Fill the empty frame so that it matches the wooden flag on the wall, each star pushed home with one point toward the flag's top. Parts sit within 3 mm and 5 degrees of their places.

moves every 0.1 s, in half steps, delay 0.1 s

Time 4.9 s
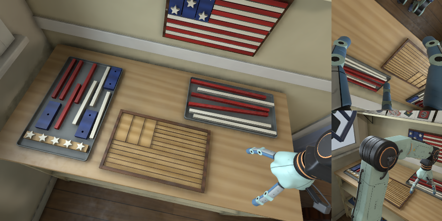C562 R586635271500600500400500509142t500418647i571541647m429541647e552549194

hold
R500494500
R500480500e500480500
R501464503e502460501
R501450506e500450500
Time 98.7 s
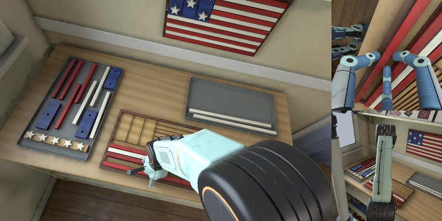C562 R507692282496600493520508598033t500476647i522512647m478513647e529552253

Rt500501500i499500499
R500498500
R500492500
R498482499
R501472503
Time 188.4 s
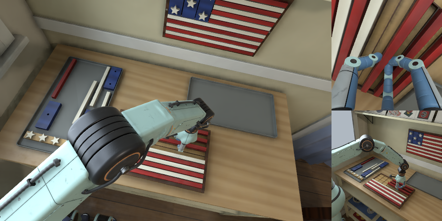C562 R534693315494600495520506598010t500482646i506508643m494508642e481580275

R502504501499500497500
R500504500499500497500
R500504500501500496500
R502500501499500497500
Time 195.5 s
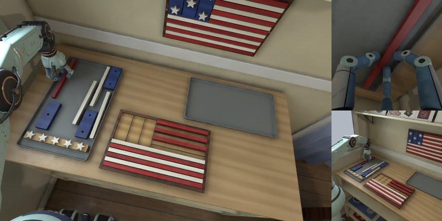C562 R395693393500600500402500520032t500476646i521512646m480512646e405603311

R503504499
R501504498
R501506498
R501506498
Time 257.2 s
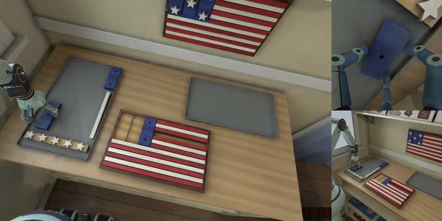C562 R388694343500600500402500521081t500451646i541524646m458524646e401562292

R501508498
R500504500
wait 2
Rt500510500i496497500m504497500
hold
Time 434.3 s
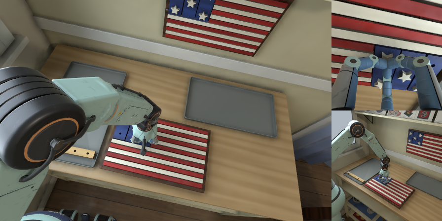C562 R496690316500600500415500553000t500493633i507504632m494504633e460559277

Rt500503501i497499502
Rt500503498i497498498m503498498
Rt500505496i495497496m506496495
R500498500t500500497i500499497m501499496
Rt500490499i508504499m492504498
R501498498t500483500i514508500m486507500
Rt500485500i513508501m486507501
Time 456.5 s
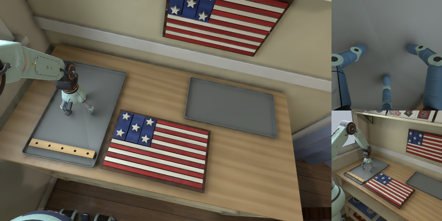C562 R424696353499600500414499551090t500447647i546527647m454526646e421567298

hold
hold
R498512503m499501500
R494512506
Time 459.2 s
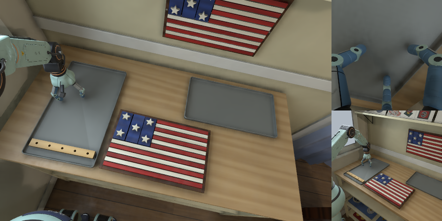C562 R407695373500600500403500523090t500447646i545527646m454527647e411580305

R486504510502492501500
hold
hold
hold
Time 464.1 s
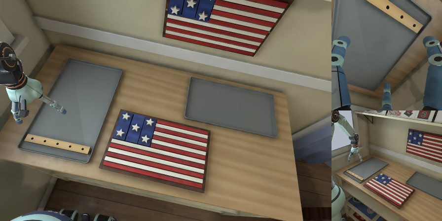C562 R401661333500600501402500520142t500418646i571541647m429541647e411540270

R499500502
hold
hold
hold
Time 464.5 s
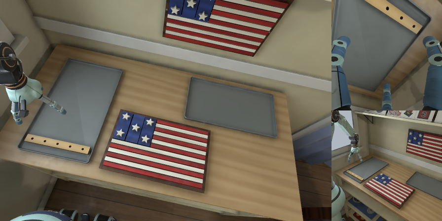C562 R401661333500600500402500520142t500418646i571541647m429541647e411540270

hold
hold
hold
hold
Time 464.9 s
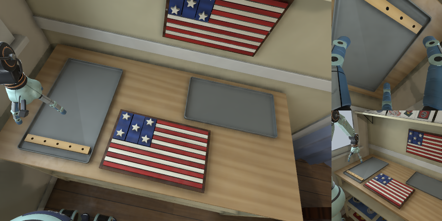C562 R401661333500600500402500520142t500418646i571541647m429541647e411540270

hold
hold
hold
hold
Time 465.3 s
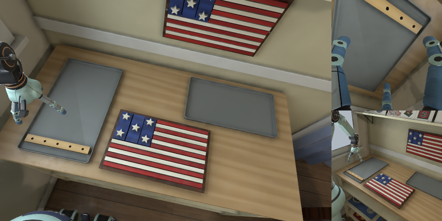C562 R401661333500600500402500520142t500418646i571541647m429541647e411540270

done
